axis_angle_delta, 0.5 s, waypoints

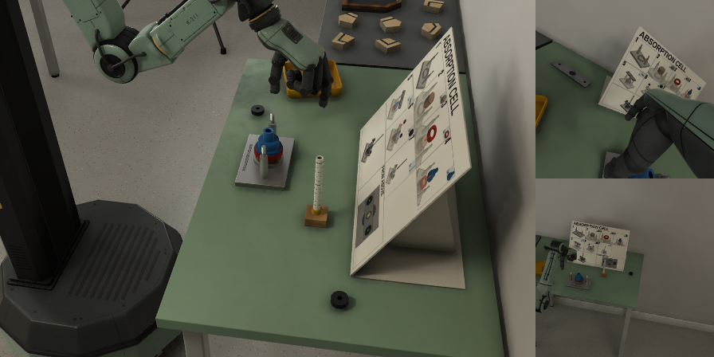R 625 -62 119, 0 -1 -100, 96 -29 0, 62, tips 20 -1 149, 20 107 150, 8 52 90, -14 48 79. Camera 762 -1165 851, -14 74 -66, 98 18 -1

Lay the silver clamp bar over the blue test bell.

position: 4.4 10.2 -2.9; rotation: 0.35 -0.51 0.78 0.6; gripper: 3.6; thumb: 0.0 2.0 -1.4; index: 0.1 -1.5 -1.6; middle: 0.0 0.0 0.0; ring: 0.0 0.0 0.0
